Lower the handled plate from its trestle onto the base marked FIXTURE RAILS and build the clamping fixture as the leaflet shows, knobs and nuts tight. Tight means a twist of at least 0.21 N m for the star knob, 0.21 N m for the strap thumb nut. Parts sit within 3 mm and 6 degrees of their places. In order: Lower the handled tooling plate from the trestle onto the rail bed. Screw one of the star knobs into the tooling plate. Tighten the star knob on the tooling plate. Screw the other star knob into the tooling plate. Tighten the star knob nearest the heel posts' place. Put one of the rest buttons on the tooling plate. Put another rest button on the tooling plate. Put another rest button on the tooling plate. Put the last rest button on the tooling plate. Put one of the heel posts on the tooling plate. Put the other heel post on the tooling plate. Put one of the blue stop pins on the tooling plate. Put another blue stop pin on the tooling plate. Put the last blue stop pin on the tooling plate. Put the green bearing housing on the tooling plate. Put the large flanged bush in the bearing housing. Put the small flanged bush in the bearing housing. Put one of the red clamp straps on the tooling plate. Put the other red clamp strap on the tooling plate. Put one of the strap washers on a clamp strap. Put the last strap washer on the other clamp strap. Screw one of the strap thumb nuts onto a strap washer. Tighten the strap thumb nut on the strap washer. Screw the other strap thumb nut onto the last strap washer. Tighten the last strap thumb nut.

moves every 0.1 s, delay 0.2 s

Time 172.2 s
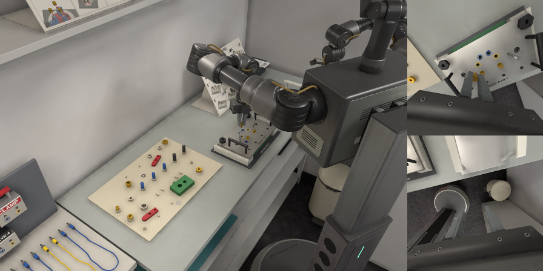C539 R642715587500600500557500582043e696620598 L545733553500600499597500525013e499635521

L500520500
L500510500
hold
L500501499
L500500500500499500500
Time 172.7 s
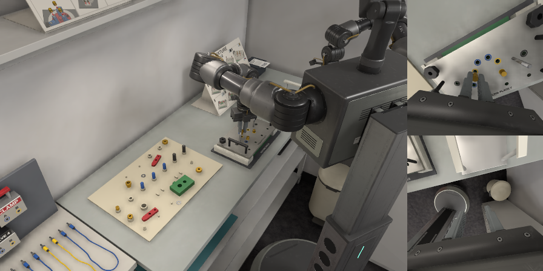C539 R642714587500600500557500582043e696620598 L546743553500600500597500526013e502644523

hold
L500500500
hold
L500502499
L500506499
L499509499
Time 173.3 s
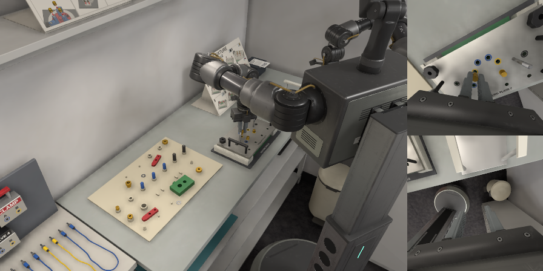C539 R642714587500600500557500582043e696620598 L546744553500600500596500526013e502645523

L499510500
L500507500
hold
L500501500
hold
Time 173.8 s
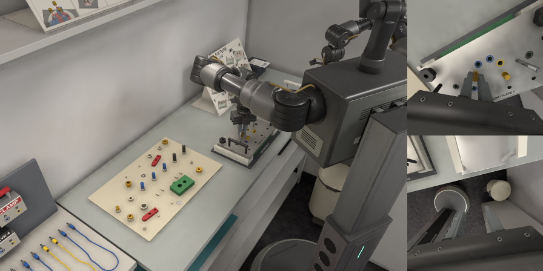C539 R642714587500600500557500582043e696620598 L546747553500600500596500526013e502648523

hold
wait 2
L500503500
L500506500500500500514
L500505500500500500508
L500502500
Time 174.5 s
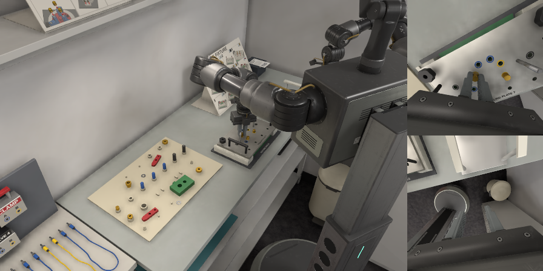C539 R642714587500600500557500582043e696620598 L546748553500600500596500526013e502648523

hold
hold
hold
L500490500
L500479499
